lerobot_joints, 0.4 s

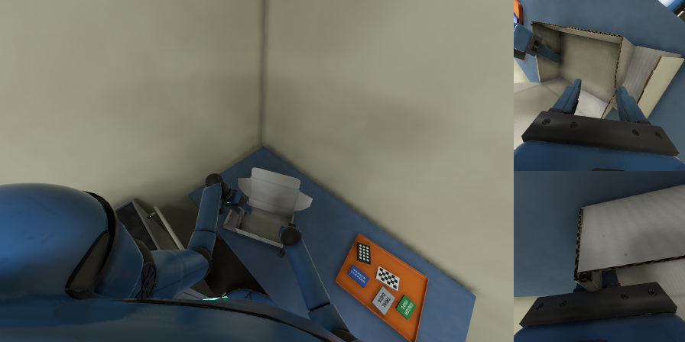R joints -33 -1 88 -17 -64 39, 473 -28 24, 48 -1 -88, 3 100 1, 13. L joints 16 10 86 33 -104 -12, 476 210 92, -1 -55 -83, 2 83 -55, 65. Torso joints 771. Base. Camera 100 23 893, 61 19 -77, 30 -95 0
{"right_j1.pos": -33.2, "right_j2.pos": -1.3, "right_j3.pos": 88.4, "right_j4.pos": -17.2, "right_j5.pos": -64.1, "right_j6.pos": 39.1, "right_grip.pos": 14, "left_j1.pos": 16.3, "left_j2.pos": 9.8, "left_j3.pos": 85.6, "left_j4.pos": 32.9, "left_j5.pos": -104.3, "left_j6.pos": -11.8, "left_grip.pos": 69, "t1.pos": 771.2, "forward.pos": 0.0, "left.pos": 0.0, "turn_left.pos": 0.0}

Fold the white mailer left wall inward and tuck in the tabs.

{"right_j1.pos": -33.4, "right_j2.pos": -1.8, "right_j3.pos": 86.5, "right_j4.pos": -19.2, "right_j5.pos": -60.8, "right_j6.pos": 40.9, "right_grip.pos": 4, "left_j1.pos": 9.6, "left_j2.pos": 6.2, "left_j3.pos": 89.3, "left_j4.pos": 22.1, "left_j5.pos": -96.0, "left_j6.pos": -8.1, "left_grip.pos": 65, "t1.pos": 770.3, "forward.pos": 0.0, "left.pos": -0.1, "turn_left.pos": 0.0}
